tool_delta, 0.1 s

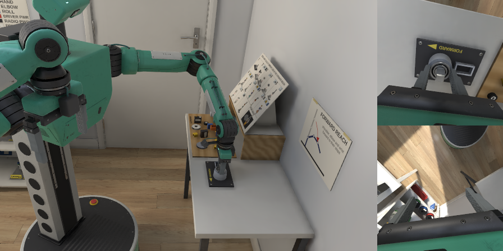R -242 379 516, 1 100 -1, 39 1 92, 110. L 199 849 1016, 0 100 0, -5 0 100, 42. Base. Camera 903, 3 53 85, 100 -6 0

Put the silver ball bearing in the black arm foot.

R500500500500500500500 L500500500500500500513 B500500500
